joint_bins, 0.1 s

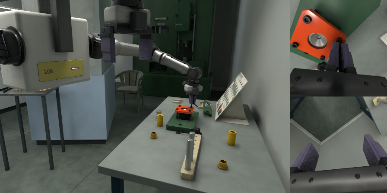R joints 107 33 -86 99 106 -100 86, 504 -125 1258, 0 0 -100, 30 96 0, 94. L joints 63 81 -83 82 89 -70 -50, 425 628 948, 0 0 -100, 77 64 0, 5. Torso joints 412. Base. Camera 791 -517 1288, -50 82 -26, 85 52 1

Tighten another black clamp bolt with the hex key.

128 128 128 128 128 128 128 255 127 128 129 128 128 128 115 0 128 128 128 128
